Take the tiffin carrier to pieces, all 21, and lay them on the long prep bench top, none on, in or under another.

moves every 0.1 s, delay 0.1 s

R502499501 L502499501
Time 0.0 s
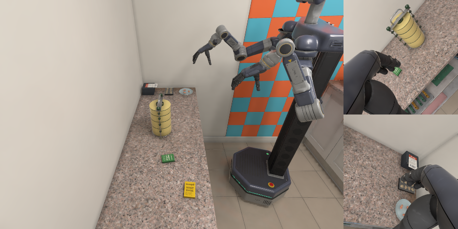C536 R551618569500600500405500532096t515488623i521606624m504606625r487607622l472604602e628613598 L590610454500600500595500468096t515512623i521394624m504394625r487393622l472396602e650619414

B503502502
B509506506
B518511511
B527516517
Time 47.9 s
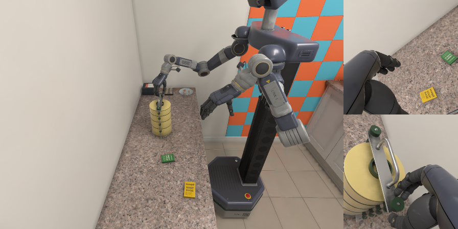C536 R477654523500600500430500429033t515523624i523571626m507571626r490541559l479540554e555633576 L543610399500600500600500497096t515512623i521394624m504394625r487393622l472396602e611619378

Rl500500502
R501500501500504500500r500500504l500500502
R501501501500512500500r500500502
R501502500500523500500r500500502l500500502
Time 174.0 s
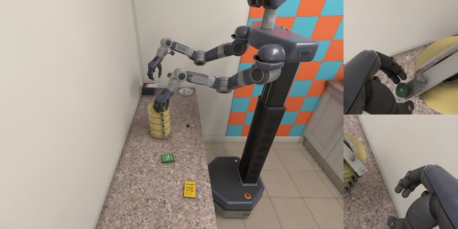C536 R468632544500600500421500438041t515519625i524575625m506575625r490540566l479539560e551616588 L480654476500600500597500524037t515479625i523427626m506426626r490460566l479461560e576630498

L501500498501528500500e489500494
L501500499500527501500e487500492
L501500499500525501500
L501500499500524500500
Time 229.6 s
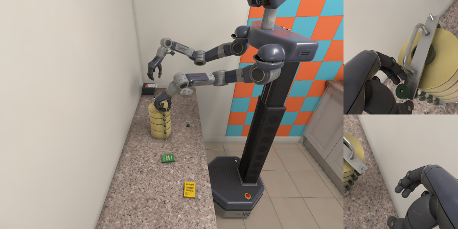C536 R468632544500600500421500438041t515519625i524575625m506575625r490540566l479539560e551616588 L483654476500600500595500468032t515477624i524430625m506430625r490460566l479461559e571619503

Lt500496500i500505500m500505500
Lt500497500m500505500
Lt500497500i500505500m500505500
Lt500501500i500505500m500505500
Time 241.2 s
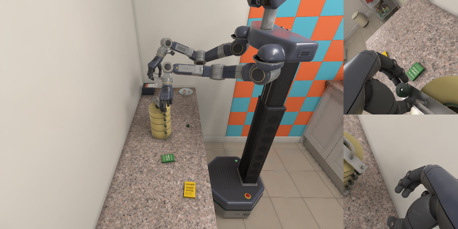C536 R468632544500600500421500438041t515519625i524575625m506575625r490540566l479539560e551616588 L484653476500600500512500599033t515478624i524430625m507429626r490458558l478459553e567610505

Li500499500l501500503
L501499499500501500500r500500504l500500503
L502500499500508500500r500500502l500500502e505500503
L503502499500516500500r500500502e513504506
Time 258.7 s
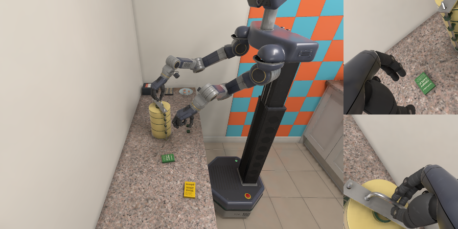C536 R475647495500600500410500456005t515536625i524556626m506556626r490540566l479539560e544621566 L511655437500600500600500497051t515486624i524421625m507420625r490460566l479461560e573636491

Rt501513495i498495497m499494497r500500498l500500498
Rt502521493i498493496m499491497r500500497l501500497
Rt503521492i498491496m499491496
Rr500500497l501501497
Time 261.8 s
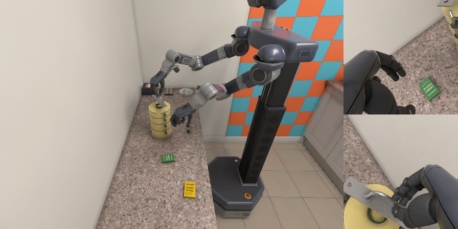C536 R475638495500600500410500456002t515538624i524555625m506555625r490543556l478542551e542617565 L507650437494600501600506499051t515486624i524421625m507420625r490460566l479461560e571636490

L485476496501498508500e489501491
L483472496501498509500e487501488
L482469495501498510500e487501487
L482466495501498511500e486501485
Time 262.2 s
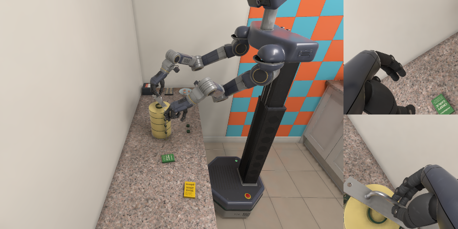C536 R475638495500600500410500456002t515538624i524555625m506555625r490543556l478542551e541617565 L498638435481598502598519502051t515486624i524421625m507420625r490460566l479461560e566636485

L482462496501498512500e486502482
L483460496500499512500e485502480
L485459497500499511500e485501478
L486459498500500511500e486501476
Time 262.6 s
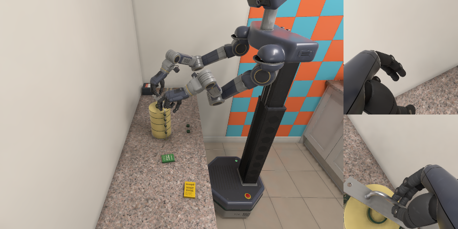C536 R475638495500600500410500456002t515538624i524555625m506555625r490543556l478542551e542617565 L489621433464593502593536504051t515486624i524421625m507420625r490460566l479461560e559637476

L488459500499501511500e487502474
L490461502499501511500e487503472
L492463504499501510500e488502470
L493467506499502508500e490501467
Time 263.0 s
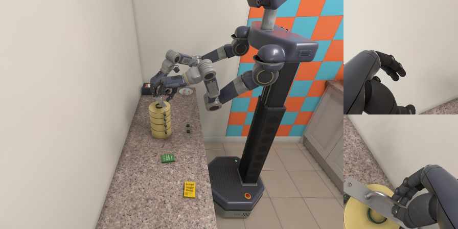C536 R475638495500600500410500456002t515538624i524555625m506555625r490543556l478542551e541618565 L483603434450587501587550502051t515486624i524421625m507420625r490460566l479461560e553637464

L495472508498503506500e493501466
L497478510497503504500e495501465
L497484511497503503500e496501464
L498490511497503501500e498501464
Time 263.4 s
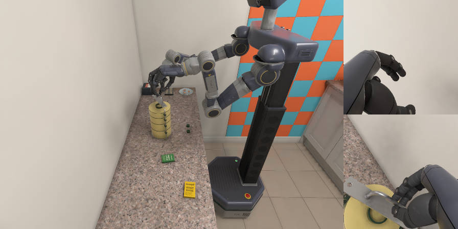C536 R475638495500600500410500456002t515538624i524555625m506555625r490543556l478542551e542618565 L481593438445583500583555497051t515486624i524421625m507420625r490460566l479461560e550637448

L499496511497503499500e501499463
L500501510497504498500e503498462
L501503507498504498500e505497460
L502506504498503497500e506495459
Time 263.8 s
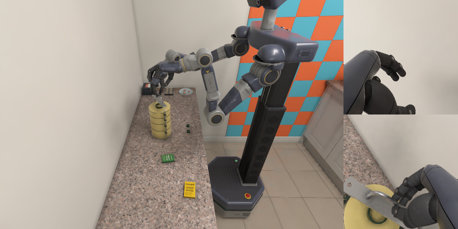C536 R475638495500600500410500456002t515538624i524555625m506555625r490543556l478542551e542617565 L480593442447585498585552490051t515486624i524421625m507420625r490460566l479461560e550636431

L503511502498503495500e509494460
L504518501498503493500e512494462
Rm500490495r500501500 L505523499498502492500e515494463
L507527496499501491500e516493465
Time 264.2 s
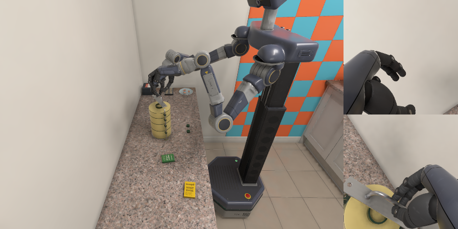C536 R475638495500600500410500456002t515538624i524555625m506555625r490543556l478542551e542617565 L481601442456590497589543485051t515486624i524421625m507420625r490460566l479461560e556634413

L509529494500500489500e517493469
L511531492500499488500e518493472
L512532491501498488500e519493474
L513532490501497488500e519494477
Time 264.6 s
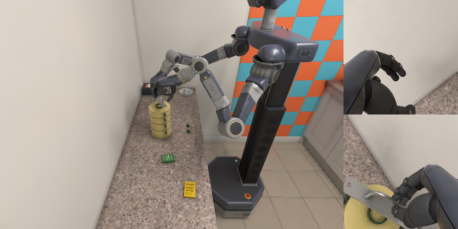C536 R475638495500600500410500456002t515538624i524555625m507555625r490543556l478542551e542617565 L486616438473596497595527487051t515486624i524421625m507420625r490460566l479461560e564631400

L514530490501497489500e518494480
L514528490502497490500e517495483
L514526491502497490500e515495485
L514522492502497491500e512495488
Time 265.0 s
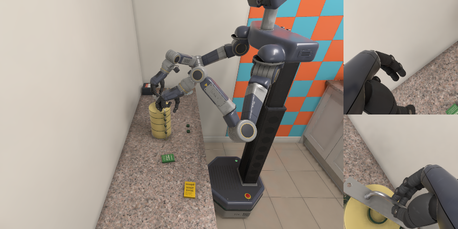C536 R475638495500600500410500456002t515538624i524555625m507555625r490543556l478542551e542617565 L492629433489599498599511492051t515486624i524421625m507420625r490460566l479461560e572629392

L513518493501497492500e510496490
L511515495501497494500e508496493
L509511497501498496500e507497495
L506507498501499497500e504498497
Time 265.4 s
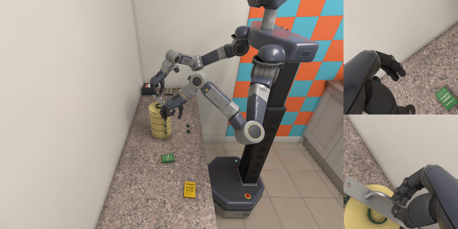C536 R475638495500600500410500456002t515538624i524555625m507555625r490543556l478542551e541617565 L497636430498600500600502496051t515486624i524421625m507420625r490460566l479461560e576628389

L503503499
hold
hold
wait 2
L502499502
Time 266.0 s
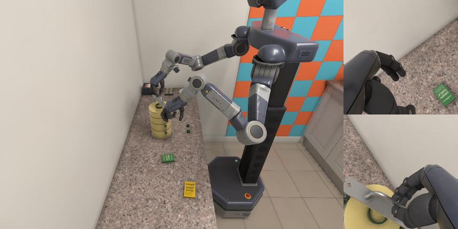C536 R475638495500600500410500456002t515538624i524555625m507555625r490543556l478542551e542617565 L498638430500600500600500497051t515486624i524421625m507420625r490460566l479461560e578627388

L502498503
hold
hold
hold
R510497504500502500500
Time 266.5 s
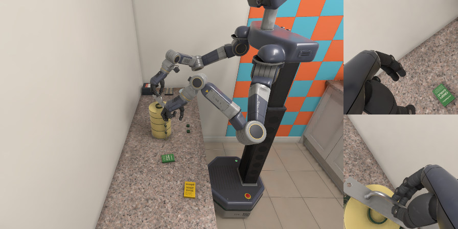C536 R475638495500600500410500456002t515538624i524555625m507555625r490543556l478542551e542617565 L498637430500600500600500497051t515486624i524421625m507420625r490460566l479461560e577627388

R520496508500505500500
R528497512500507500500
R533498514500507500500e510510515
R536500514500508500500e511511515
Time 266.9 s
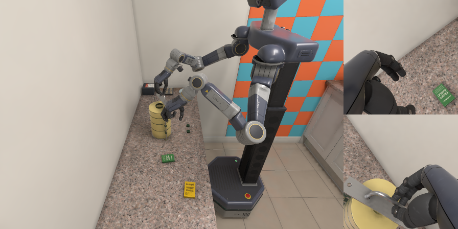C536 R484637498500600500407500463002t515538624i524555625m507555625r490543556l478542551e545622570 L498637430500600500600500496051t515486624i524421625m507420625r490460566l479461560e577627388

R537503514500509500500e512514511
R538509511500508499500e514517508 L501500501
R539513509500508499500e515518506
R539518506500508499500e517520504
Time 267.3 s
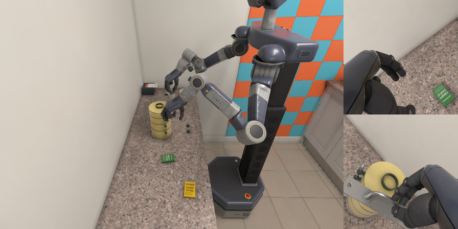C536 R498639503499600500403499474002t515538624i524555625m507555625r490543556l478542551e550627573 L498637430500600500600500497051t515486624i524421625m507420625r490460566l479461560e577627388

R538521504501507499500e518521502
R538522503501507500500e519520501
R537522503500507500500e521520501
R536524503500507499500e523520500
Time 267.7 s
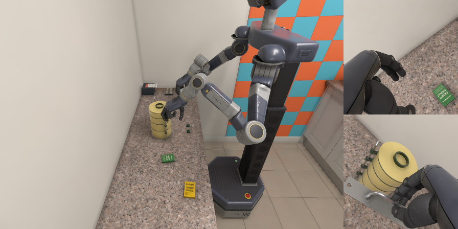C536 R517650505499600500401499487002t515538624i524555625m507555625r490543556l478542551e561639575 L498638430500600500600500496051t515486624i524421625m507420625r490460566l479461560e577627388

R533527503500507499500e525520500
R530531502500506500500e527519502
R526535501501505500500
R520538499501504500500
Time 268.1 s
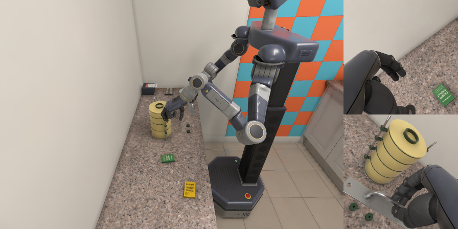C536 R531663505499600499400499497002t515538624i524555625m507555625r490543556l478542551e573647576 L498638430500600500600500496051t515486624i524421625m507420625r490460566l479461560e577627388

R514540497500503500500
R510540496500502500500e517505505
R507540495500502499500e510502504
R505540495500502500500e508503501
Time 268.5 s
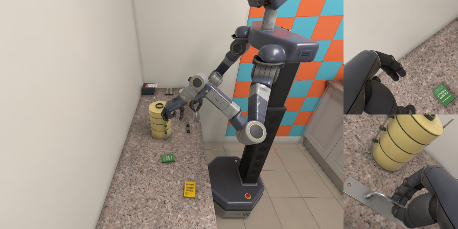C536 R536681504499600500400499501002t515538624i524555625m507555625r490543556l478542551e582651577 L498637430500600500600500496051t515486624i524421625m507420625r490460566l479461560e577627388

R504539495500502500500e507504499
R502533496
R500526498
R500520499
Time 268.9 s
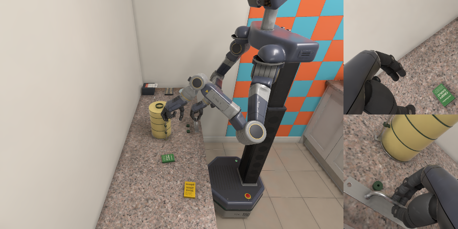C536 R537697501500600500400500503002t515538624i524555625m507555625r490543556l478542551e584652577 L498638430500600500600500497051t515486624i524421625m507420625r490460566l479461560e577627388

R500515500
R501508500
hold
hold
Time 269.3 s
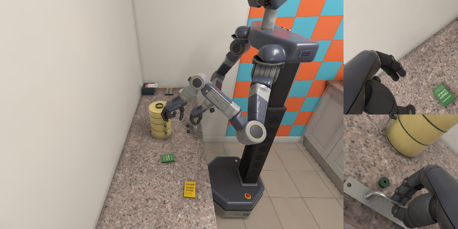C536 R537703501500600500400500503002t515538624i524555625m507555625r490543556l478542551e585652576 L498638430500600500600500496051t515486624i524421625m507420625r490460566l479461560e577627388

R501499501
hold
hold
R500500501
R500500502
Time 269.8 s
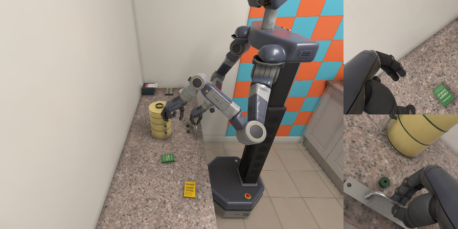C536 R537703501500600500400500503002t515538624i524555625m507555625r490543556l478542551e585652577 L498638430500600500600500496051t515486624i524421625m507420625r490460566l479461560e577627388

Rt503518493i498491497m499489494
hold
hold
R501501501
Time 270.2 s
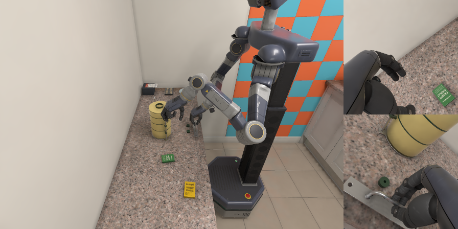C536 R537703501500600500400500503002t516538624i523555625m507555625r490543556l478542551e585652577 L498638430500600500600500497051t515486624i524421625m507420625r490460566l479461560e577627388

R501503501
R501504501
R501505501
R501505501
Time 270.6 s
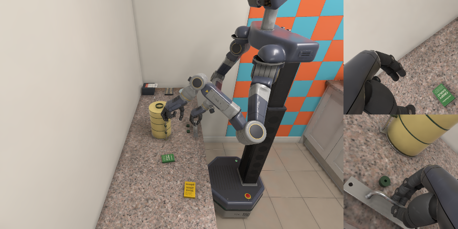C536 R537705501500600500400500503002t516538624i523555626m507555625r490543556l478542551e585652577 L498638430500600500600500497051t515486624i524421625m507420625r490460566l479461560e577627388

R501504501
hold
hold
hold
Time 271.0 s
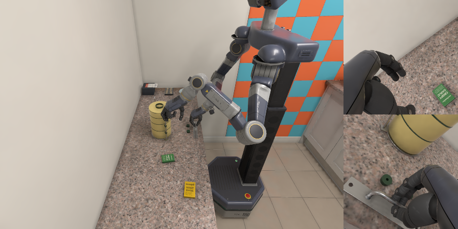C536 R536706502500600500400500503003t516537624i524556626m507555625r490543556l478542551e585652577 L498638430500600500600500497051t515486624i524421625m507420625r490460566l479461560e577627388

R501500501t501509497i499495498m499495498
Rt500501500i500499500m500499500
Rt500498500i500502500m500501500
Rt500497500i500503500m500503500
R501500500t500497500i500504500m500504500
Rt500493500i500508500m500509500r500499502l500499501
Rt500490500i500512500m500512500r500500504l501498505
Rt499491500m499510500r500499504l500499503
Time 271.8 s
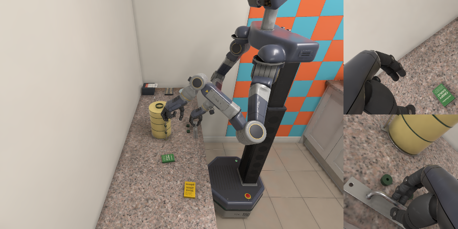C536 R536707501500600500400500503016t516531624i524562626m508562625r490543557l478542551e585652577 L498638430500600500600500497051t515486624i524421625m507420625r490460566l479461560e577627388

Rr500497504l501498505
Rr500497504l500500503
Rr500499505
Rl500500502
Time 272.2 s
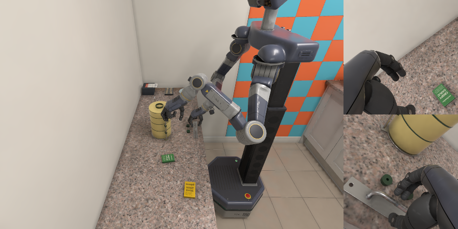C536 R536707501500600500400500503031t515524624i524570626m507570625r490540563l478540557e585652577 L498638430500600500600500497051t515486624i524421625m507420625r490460566l479461560e577627388

R501494501t500499500r500500502
R501484501r500500501
R500475503t500498500i500501500m500501500r500500501l500499501
R500469505
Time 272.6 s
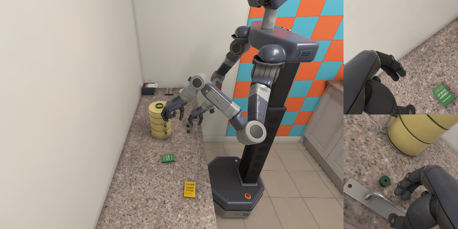C536 R536702502500600500400500503032t515523624i524570626m507570625r490540565l478540558e585652577 L498638430500600500600500497051t515486624i524421625m507420625r490460566l479461560e577627388

R497465510500499500500t500496500i500504500m500504500
R493463519500498500500l501500501e492489517
R489464527500497500500t500494500i500506500m500507500
R486465532500497500500
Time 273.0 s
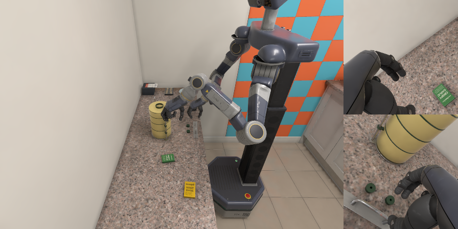C536 R534686508500600500400500501039t515520624i524574626m507574625r490540566l479539560e582648584 L498638430500600500600500496051t515486624i524421625m507420625r490460566l479461560e577627388

R486464534500497500500t500493500i500506500m500506500
R488463532500497500500i500505500m500505500
R488463531500497500500t500494500i500506500m500506500e498481523
R487463532500497500500t500495500i500505500m500505500
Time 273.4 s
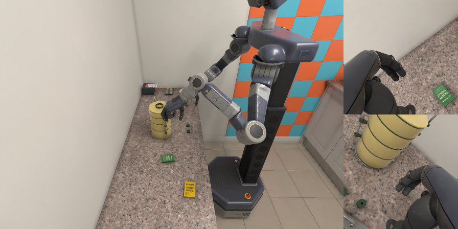C536 R528670522500600500400500496053t515513624i524581626m507581625r490540566l479539560e582640595 L498638431500600500600500496051t515486624i524421625m507420625r490460566l479461560e577627388

R486463532500497500500t500494500i500506500m500506500
R485463532500496500500t500494500i500506500m500505500
R485464532500496500500t501493500i500506500m500506500
R486466532500497500500t501494500i500505500m500505500
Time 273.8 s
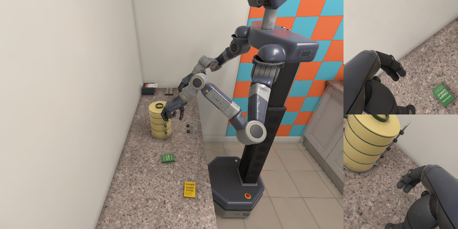C536 R521654536500600500400500491067t514506624i524588626m507588625r490540566l479539560e583631604 L498638430500600500600500496051t515486624i524421625m507420625r490460566l479461560e577627388

R488469529500498500500t500494500i500506500m500506500e500479516
R490473524500498500500t500496500
R494479518500498500500t500497500i500503500m500504500
R497486512
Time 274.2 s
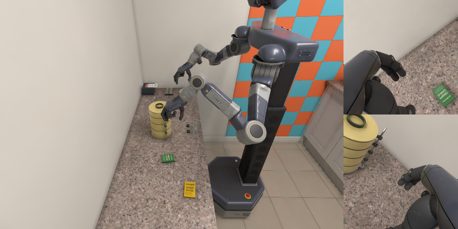C536 R515641548500600500401500487080t515499624i524595626m507595625r490540566l479539560e583624609 L498638431500600500600500497051t515486624i524421625m507420625r490460566l479461560e577627388

R499492507t500499500
R500497503500500500500
hold
hold
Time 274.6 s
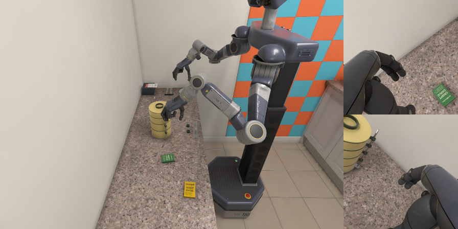C536 R515638551500600500401500486083t515498624i524596626m507596625r490540566l479539560e583623610 L498638431500600500600500496051t515486624i524421625m507420625r490460566l479461560e577627388

hold
hold
hold
R501500499
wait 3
L498499508500499500500t500501500i500499500m500499500
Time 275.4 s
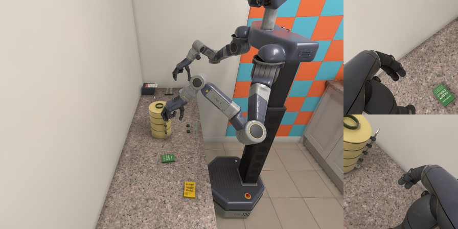C536 R514638551500600500401500486083t515498624i524596626m507596625r490540566l479539560e583623610 L498638431500600500600500497051t515486624i524421625m507420625r490460566l479461560e577627388

L495499517t500502500i500497500m500498500
L491500526500498500500
L489500532500497500500t500503500i500497500m500497500
L487500538499497500500e468491516
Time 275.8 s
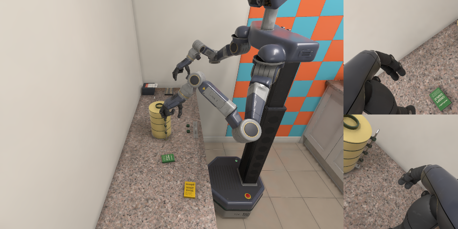C536 R515638550500600500401500486083t515498624i524596626m507596625r490540566l479539560e583623610 L495638439500600500600500499054t515488624i524418625m507418625r490460566l479461560e568626393

L487500542500497500500t500503500i500497500m500497500e465490519
L486500544500496500500e465491524
R502499500 L485500544500496501500t500503500i500497500m500497500e467490528
L485500544500497501500
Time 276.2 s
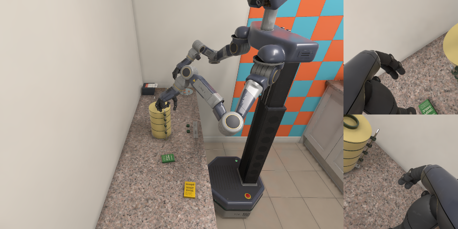C536 R514638551500600500401500486083t515498624i524596626m507596625r490540566l479539560e583623610 L489638455501600500600499504060t515490624i524415625m507415625r490460566l479461560e557623400

L486501545500497500500t500503500i500498500m500497500
L485501544500496500500
L484502543500496501500t500503500i500497500m500498500e476489536
L485503543500497501500e480488536
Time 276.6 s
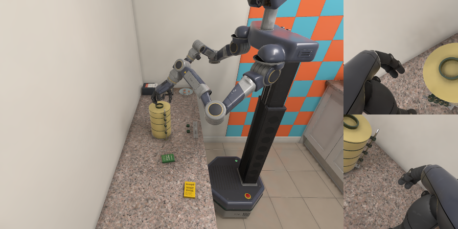C536 R515638551500600500401500486083t515498624i524596626m507596625r490540566l479539560e583623610 L481639478501600500599499510066t515493624i524413625m507412625r490460566l479461560e541617419

L488505541501497501500e484491536
L492512530
L495519517500499501500i500501500
L498520507
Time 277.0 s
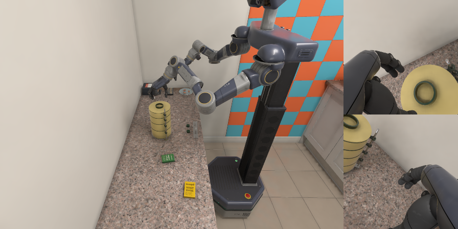C536 R515638551500600500401500486083t515498624i524596626m507596625r490540566l479539560e583623610 L475643494500600500599500514069t515495624i524411625m507411625r490460566l479461560e537616431

L500517501
L502509499
hold
L501499499
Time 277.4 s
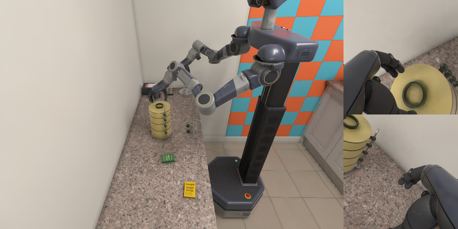C536 R515638551500600500401500486083t515498624i524596626m507596625r490540566l479539560e583623610 L475649495500600500599500514069t514495624i524412625m507411625r490460566l479461560e538618431

hold
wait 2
L501499498
L501499497
hold
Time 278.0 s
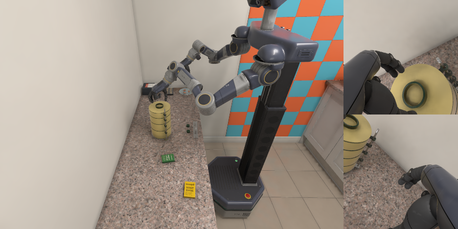C536 R515638551500600500401500486083t515498624i524596626m507596625r490540566l479539560e583623610 L475649495500600500599501514069t514495624i524412625m507411625r490460566l479461560e538618431

hold
hold
L501506499t501499500m500501500
L501512498i500502500
L502514498500499499500t501494500i499504500m500503500l500500499
